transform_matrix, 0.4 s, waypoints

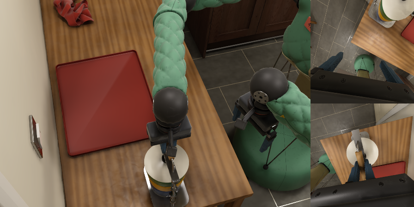R 910 123 253, 0 0 -100, 96 -27 0, 15. L 694 217 287, 0 0 -100, 0 -100 0, 110. Camera 1200 533 1153, -31 -50 -81, -86 52 0
right matrix: 0.272 0.962 0.001 0.910 0.962 -0.272 -0.002 0.123 -0.002 0.001 -1.000 0.253; gripper: 0.015
left matrix: 1.000 0.000 -0.002 0.694 0.000 -1.000 0.000 0.217 -0.002 0.000 -1.000 0.287; gripper: 0.110

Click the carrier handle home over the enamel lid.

right matrix: 0.272 0.962 0.001 0.909 0.962 -0.272 -0.002 0.123 -0.002 0.001 -1.000 0.245; gripper: 0.000
left matrix: 1.000 0.000 -0.002 0.694 0.000 -1.000 0.001 0.217 -0.002 -0.001 -1.000 0.287
